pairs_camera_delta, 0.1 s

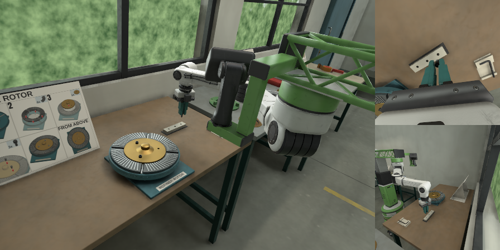R -27 -69 1361, -13 86 49, 90 -10 43, 12. Base. Camera 700, 13 -86 -49

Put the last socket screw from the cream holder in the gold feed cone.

position x=+0 y=-20 z=-29 rotation rx=+0.4 ry=-3.0 rz=-1.7 grip=-5 | base forward=+0 left=+0 turn_left=+0.0
